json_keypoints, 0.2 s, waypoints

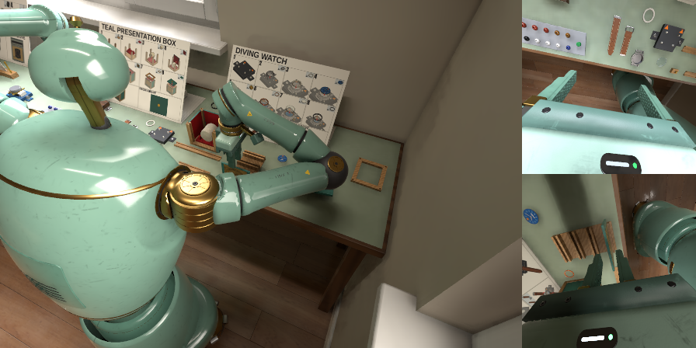R 390 -192 121, 0 0 -100, -100 -2 0, 25. L 377 348 209, 0 0 -100, 0 -100 0, 110. Base. Camera -121 -505 749, 60 26 -76, 42 -91 2
{"right": {"points": [390.0, -192.2, 241.5, 412.6, -191.4, 121.5, 367.4, -192.6, 121.5]}, "left": {"points": [377.2, 348.2, 328.8, 377.4, 283.2, 208.9, 377.2, 413.2, 208.8]}, "base": [0.0, 0.0, 0.000]}

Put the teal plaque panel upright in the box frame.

{"right": {"points": [390.1, -192.5, 240.5, 412.3, -191.8, 120.4, 367.1, -193.0, 120.6]}, "left": {"points": [377.2, 348.3, 328.7, 377.4, 283.3, 208.7, 377.2, 413.3, 208.8]}, "base": [-0.1, 0.0, 0.000]}
